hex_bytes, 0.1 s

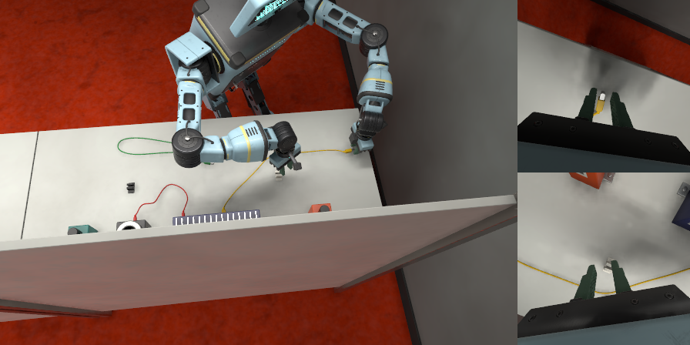R 134 1239 551, 12 98 -14, -75 0 -66, 28. L 429 1315 681, -1 100 1, 21 1 -98, 26. Base. Camera 1341, 2 92 40, 100 -3 0

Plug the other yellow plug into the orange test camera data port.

800800800800800800BF77FE800832800800800C42800800800
